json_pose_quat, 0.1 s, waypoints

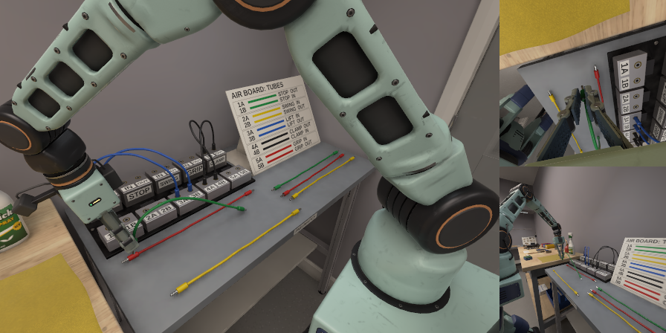R 464 247 101, -3 -26 -97, 99 -11 0, 11. Base. Camera 42 395 518, 53 -67 -52, -77 -64 4
{"arm": {"position": [0.464, 0.247, 0.101], "rotation": [0.086, 0.739, 0.661, -0.098], "gripper": 0.011}, "base": [0.000, 0.000, 0.000]}

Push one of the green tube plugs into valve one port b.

{"arm": {"position": [0.517, 0.236, 0.102], "rotation": [0.154, 0.687, 0.693, -0.155], "gripper": 0.000}, "base": [-0.001, 0.000, 0.000]}
